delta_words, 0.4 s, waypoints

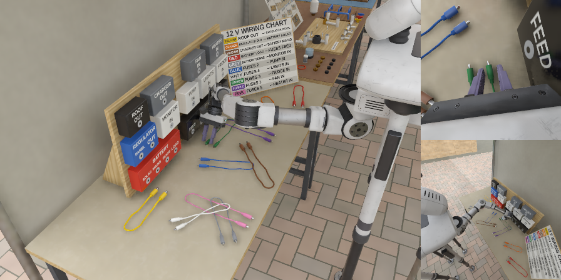R -58 1035 1346, -28 87 -41, -87 -5 48, 28. Base. Camera 1051, -3 61 79, 100 4 0

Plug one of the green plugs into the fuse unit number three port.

R left 1 down 1 close 28 B500500500
